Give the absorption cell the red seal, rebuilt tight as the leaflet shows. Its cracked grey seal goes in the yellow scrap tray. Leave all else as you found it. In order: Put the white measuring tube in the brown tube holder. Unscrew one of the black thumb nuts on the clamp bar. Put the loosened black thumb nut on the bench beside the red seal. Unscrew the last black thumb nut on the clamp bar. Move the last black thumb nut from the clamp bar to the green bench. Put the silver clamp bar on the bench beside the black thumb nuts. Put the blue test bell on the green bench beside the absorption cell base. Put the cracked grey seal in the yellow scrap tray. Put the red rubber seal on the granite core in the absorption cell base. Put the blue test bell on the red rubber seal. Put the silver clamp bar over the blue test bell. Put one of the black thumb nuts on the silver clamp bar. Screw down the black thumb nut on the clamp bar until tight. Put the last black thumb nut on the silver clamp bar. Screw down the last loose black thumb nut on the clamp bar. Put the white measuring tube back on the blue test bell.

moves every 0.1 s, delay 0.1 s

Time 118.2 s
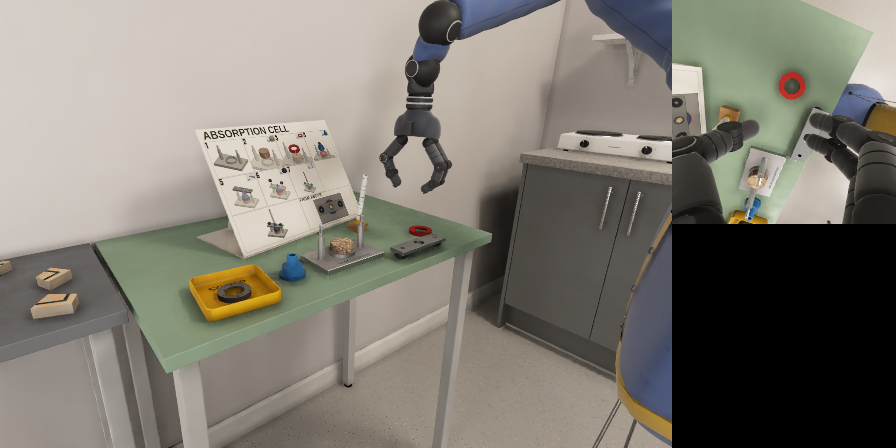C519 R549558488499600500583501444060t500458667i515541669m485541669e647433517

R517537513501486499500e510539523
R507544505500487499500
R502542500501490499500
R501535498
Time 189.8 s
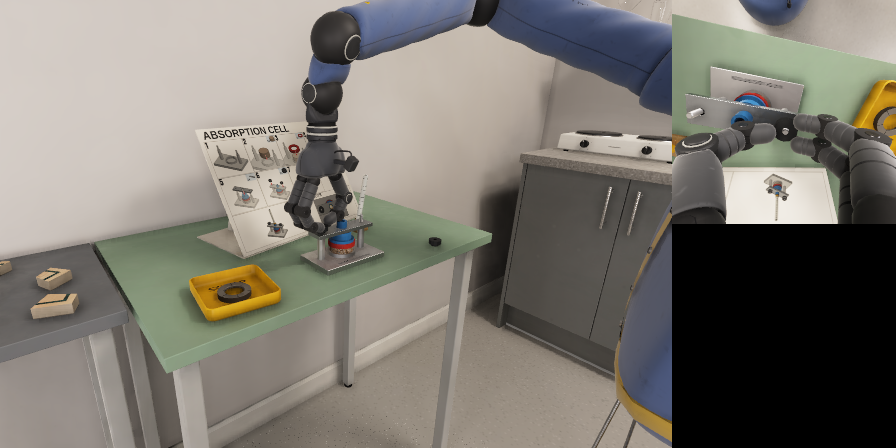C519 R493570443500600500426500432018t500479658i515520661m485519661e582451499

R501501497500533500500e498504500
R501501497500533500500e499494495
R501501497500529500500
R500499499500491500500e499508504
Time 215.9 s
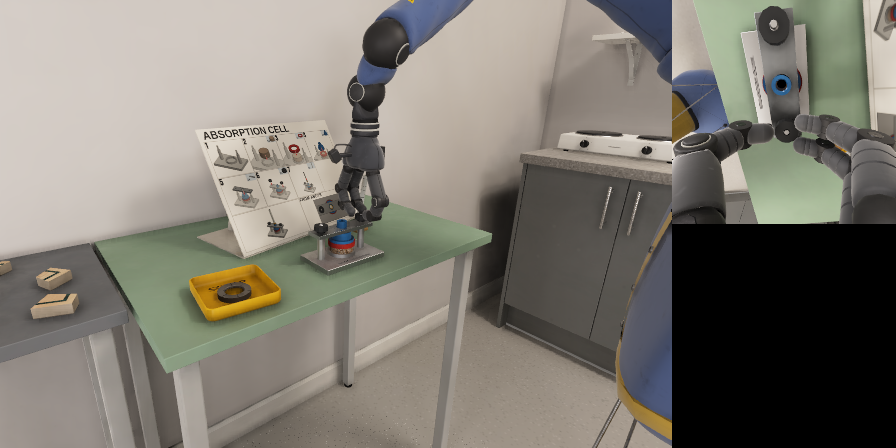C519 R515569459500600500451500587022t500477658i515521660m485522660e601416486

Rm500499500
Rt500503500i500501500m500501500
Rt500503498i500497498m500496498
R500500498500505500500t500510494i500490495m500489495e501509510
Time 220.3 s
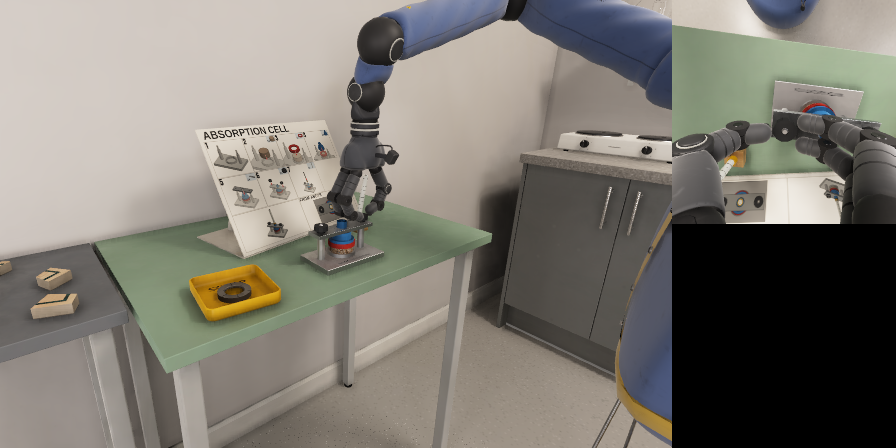C519 R515569460500600500432500427029t500473658i515525660m485525661e604446511

R500498499500453500500e500498499
R500499499500453500500
R499499499500452500500
R498498499500450500500e499490494
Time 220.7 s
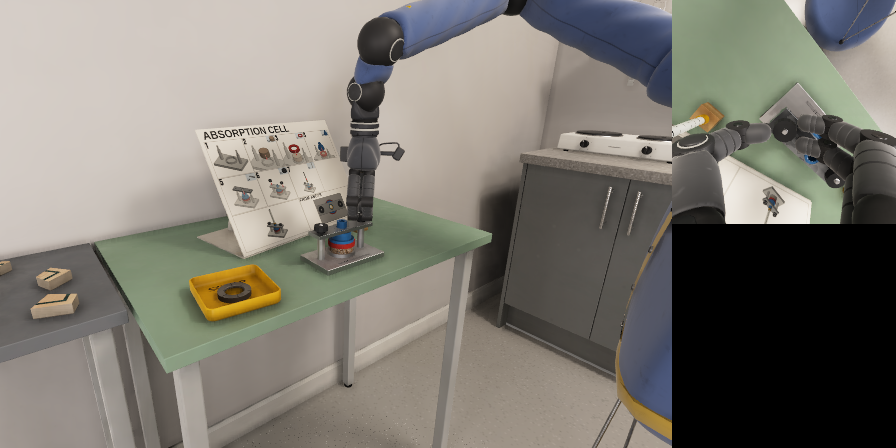C519 R515569461500600500494500400029t500473659i515525660m485525661e604444510

R499498498500450500500
R500499498501450500500e499489492
R500499498500450501500
R499499499500450500500e499488492
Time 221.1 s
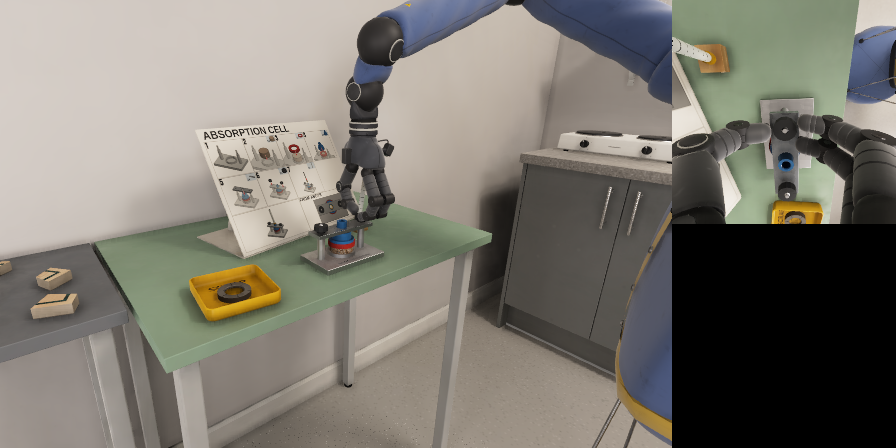C519 R515569461500600501562500422029t500473659i515525660m485525661e604439506

R500498499500450500500
R500498498500450500500e498487490
R500498497500450500500
R500498498500450500500
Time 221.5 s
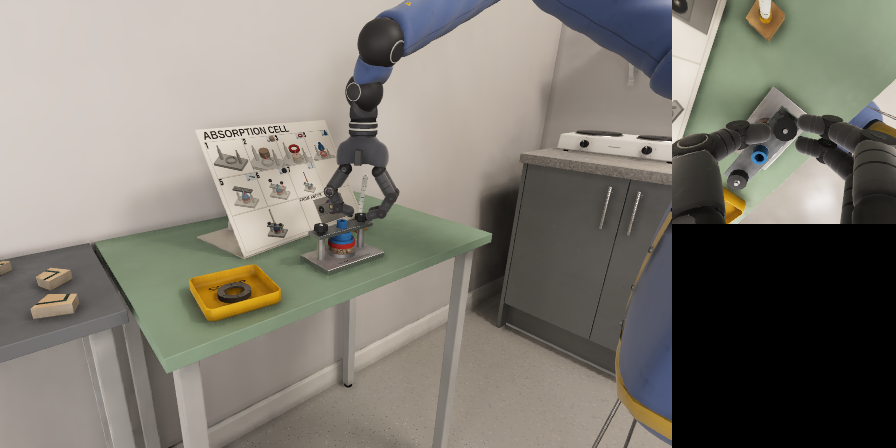C519 R514569460500600500598500482029t500473659i515525660m485525661e603433502

R501498498500450500500e499488490
R501499498500450500500
R500498498500450501500e499487489
R501499498500450501500
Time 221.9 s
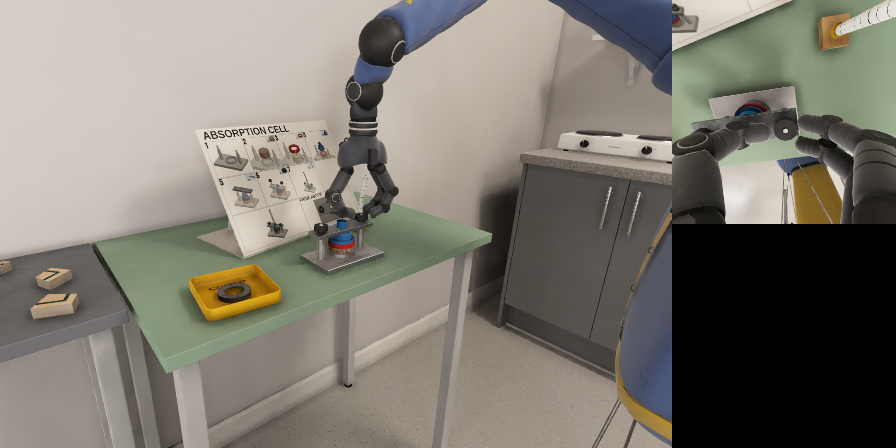C519 R515569460500600500585500553029t500473659i515525660m485525661e603428497

R501499499500449500500
R501499498500448500500e497488487
R500500498500447500500
R501499498500447500500
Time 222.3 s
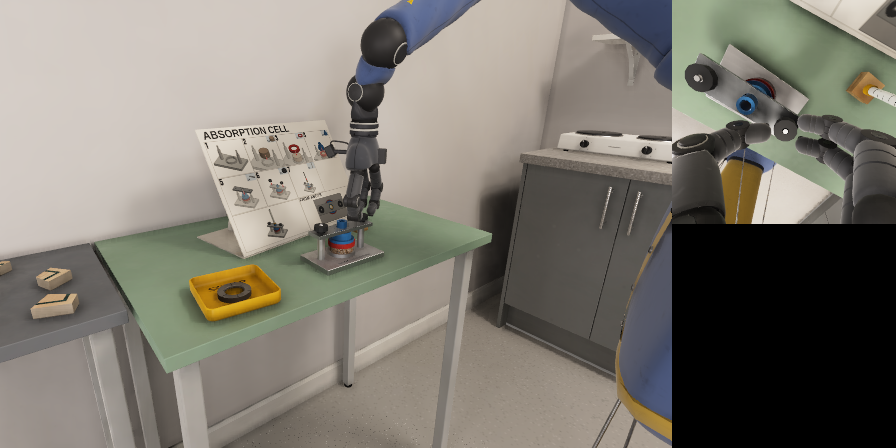C519 R515569460500600500536500593029t500473659i515525660m485525661e602422492

R501499499500448500500e497489487
R501499500500450500500t500504500i500496500m500496500
R501499499500465500500t500506500i500495500m500494500
R501499499500483500500i500495500e500504504
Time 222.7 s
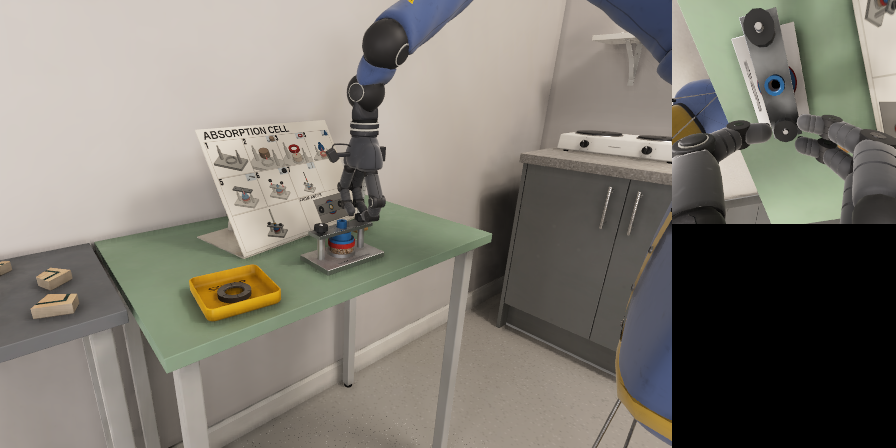C519 R515569460500600500456500590026t500475659i515523660m485524661e601416486

Rt500504500i500495500m500494500
Ri500495500
R500499499500500500500t500501498i500498498m500497498
Rt500509493i500491495m500491494
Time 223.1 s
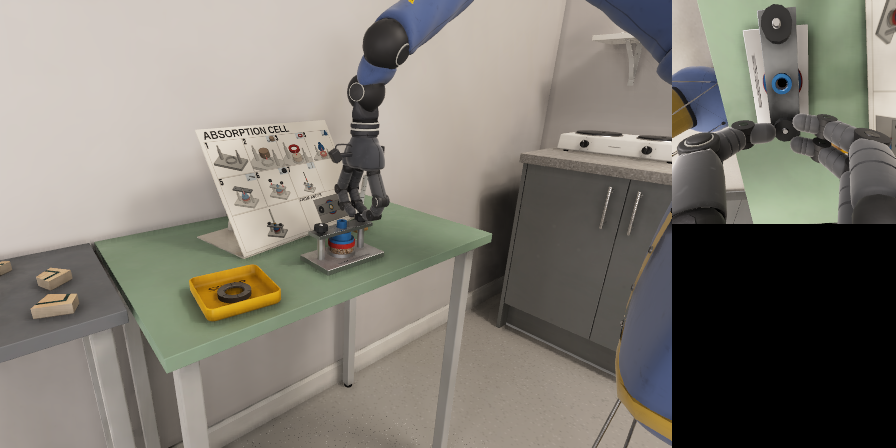C519 R515569460500600500449500586018t500479659i515519661m485519661e601417487

Rt500517488i500485491m500484490
R500499498500503500500t500519489i500483491m500483491e500506506
R500499498501519500500t500515491i500486493m500486492e502521522
R500499498500538500500t500515491
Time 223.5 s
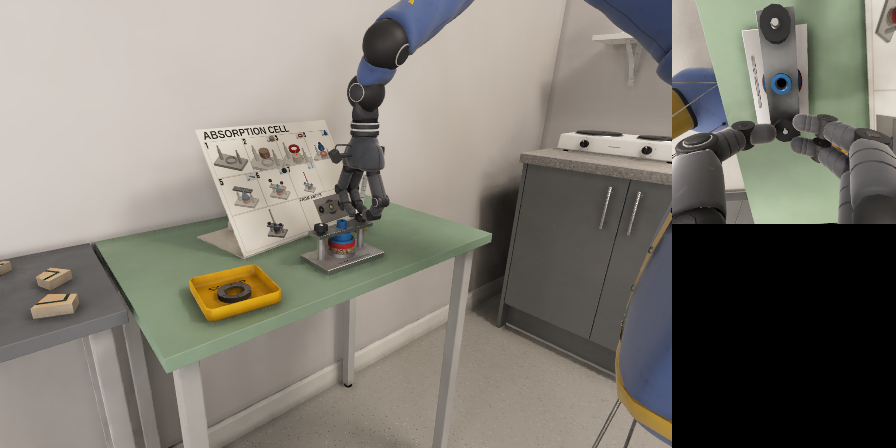C519 R515569460500600500452500588017t500479658i515519660m485519661e601417487

R500499498500549500500t500516490i500484491m500484491
R500499498500552500500t500517489i500483491m500483490
R499499498500552500500i500484491e500516514
R499499498500552500500t500517490m500484491
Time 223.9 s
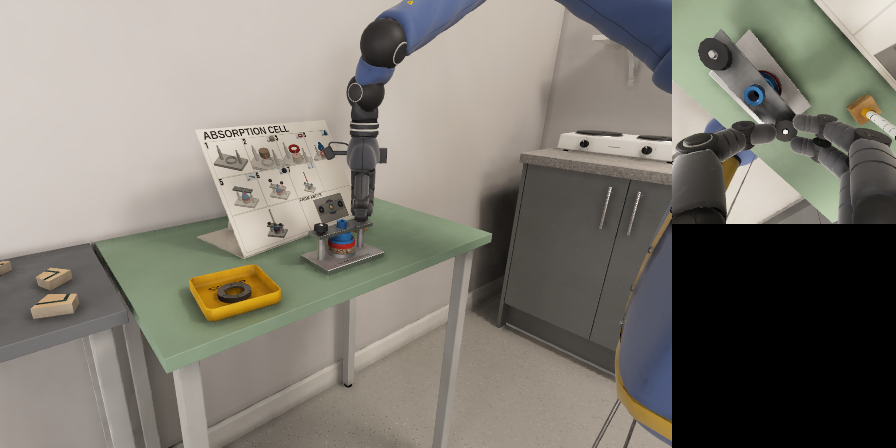C519 R515569460500600500519500598017t500480658i515519660m485519661e603426496

R499499498500552500500
R500499498500552500500e500516512
R500499499500552500500
R500499499501551500500t500516490
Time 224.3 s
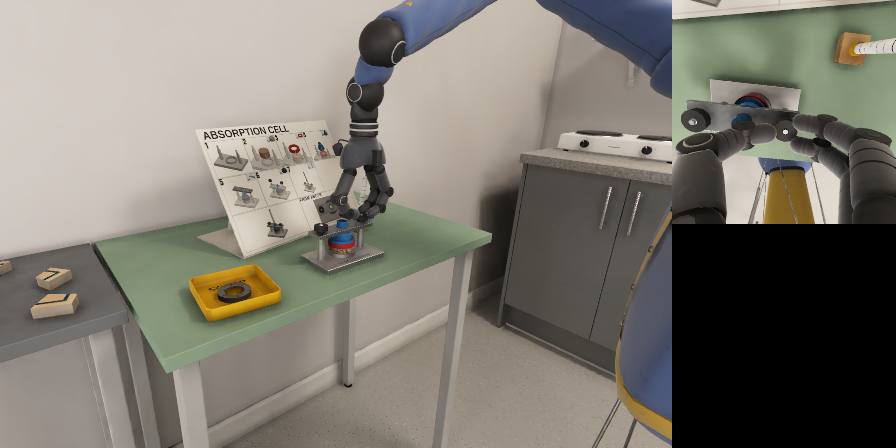C519 R515569460500600500581500559017t500479658i515519660m485519661e603432501

R500499499501552500500e500515510
R500499499500552500500t500515491i500485492
R500499499500551500500
R500499499500552500500e500515510
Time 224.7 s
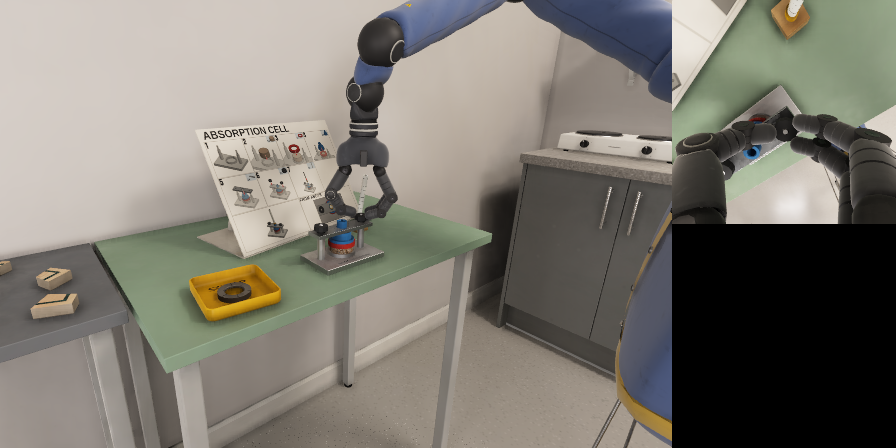C519 R514569460500600500599500488017t500479658i515519660m485519661e604438505

R501499499500552500500
R501499499500552500500m500485492e501513509
R501499499500551500500
R501499499500548500500e500505503
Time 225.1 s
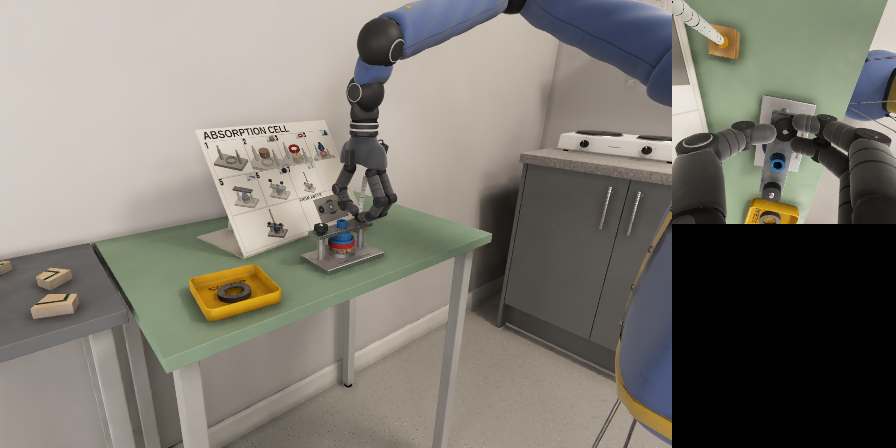C519 R515569461500600500565500424017t500479658i515519660m485519661e604443509

R501499499500546500500i500486492
R501499499500547500500e501507504
R501499499500548500500
R501499499500549500500
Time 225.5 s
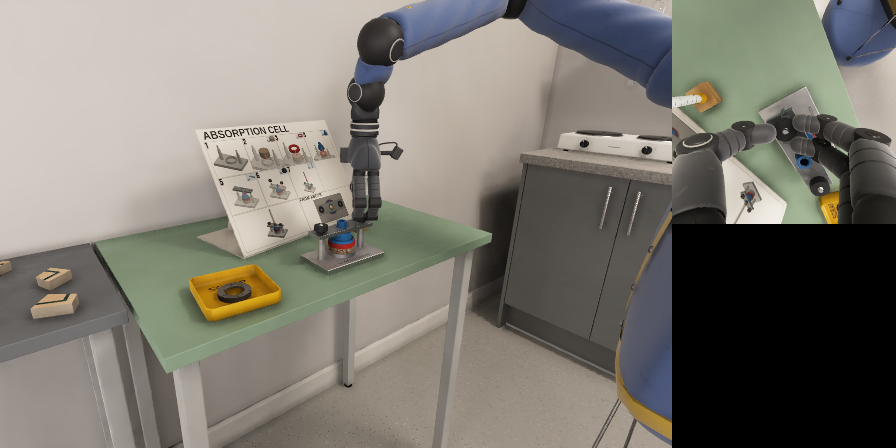C519 R515569461500600500503500400017t500479658i515519660m485519661e604445511

R501499499500549500500e500514507
R501499499500549500500
R500499498500550500500e500512506
R500499498500550500500
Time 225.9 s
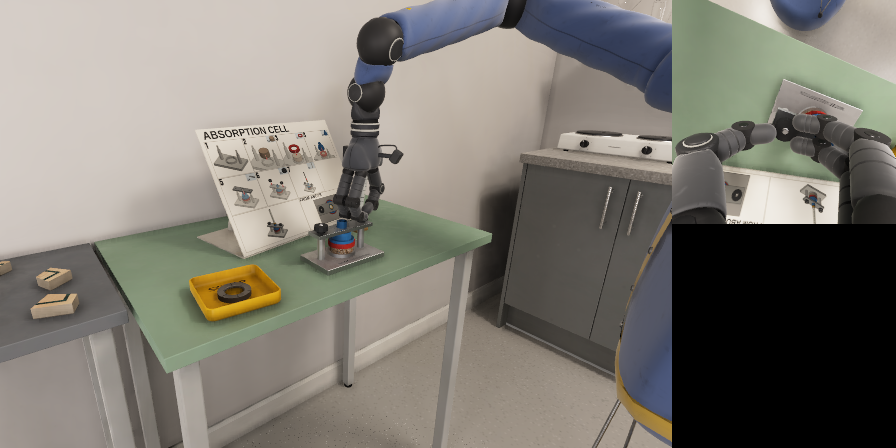C519 R515569461500600500437500423017t500479658i515519660m485519661e604450513

R500499498500549500500e499511505
R501499498500549500500
R501499498500549500500e501511506
R500499498500549500500t500513493i500487493m500487493
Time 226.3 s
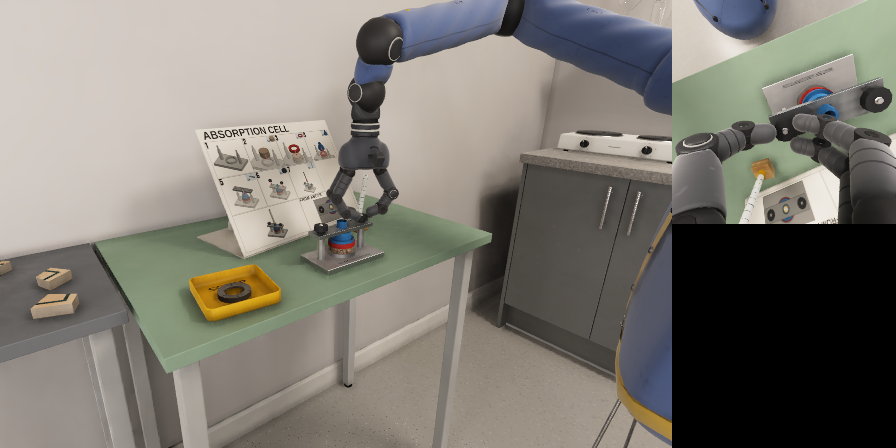C519 R515570460500600500401500483017t500479658i515519660m485519661e604455515

R500499498500534500500t500506497i500494497m500494497e500504502
Rt500499500i500501500m500501500e502495499
R500499499500489501500t500498500i500502500m500502500e503482493
R500499499500468500500t500497500i500504500m500504500
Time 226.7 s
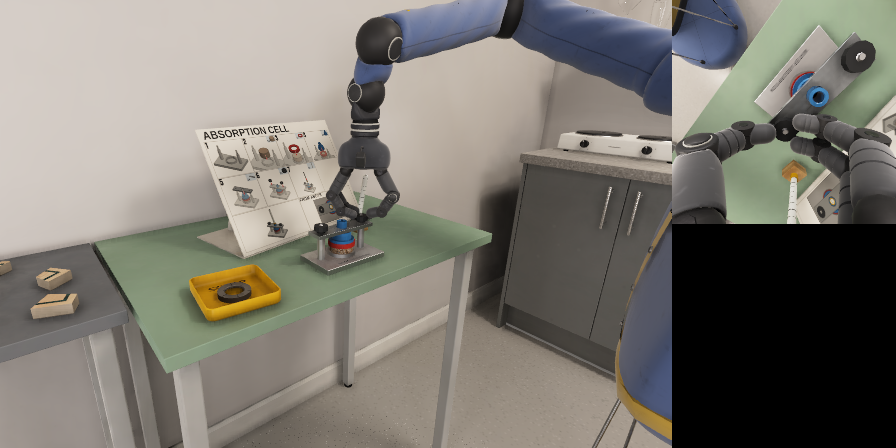C519 R515570460500600500402500521018t500479658i515519660m485519661e604456515

R500498499500456500500t500496500i500505500m500505500e502485494
R500498500500452500500t500496500m500505500
R500498501500450500500i500503500e501489495
R500498499500449500500
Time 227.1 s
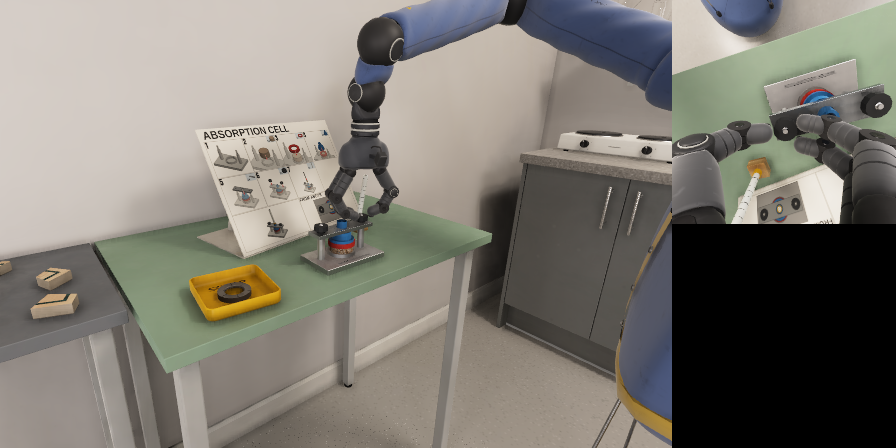C519 R515569461500600500409500459027t500475658i515524660m485524661e605449512

R500498499500450500500e500489494
R500499498500451500500
R499499499500452500500e499499499
R499499499500453500500
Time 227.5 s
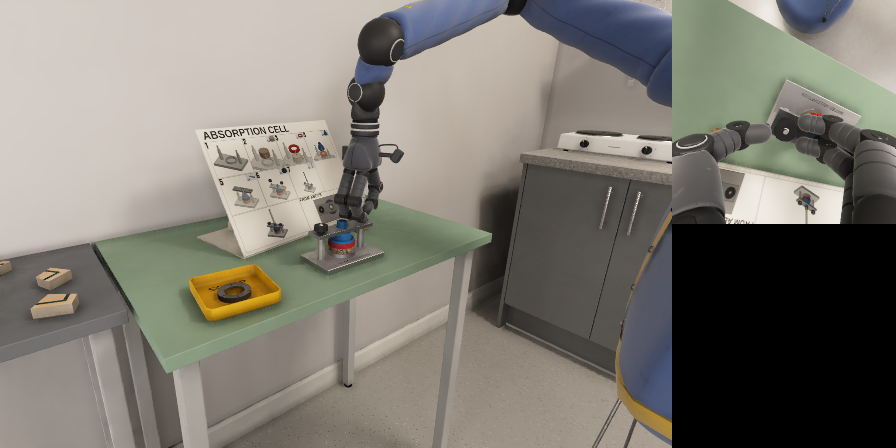C519 R515569461500600500459500409029t500474658i515525660m485525661e605444510

R499499499500453500500
R499498499501451500500e499490493
R499499498501450500500
R500499498500450500500e499488492
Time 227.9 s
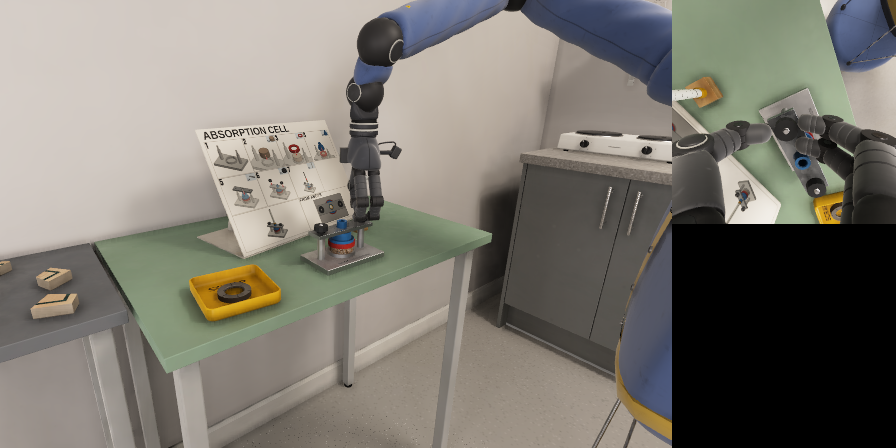C519 R515569461500600501527500404029t500474658i515525660m485525661e604442508

R500498498500450500500
R500498498500449500500
R500499498500450500500e499489492
R499499498500450500500
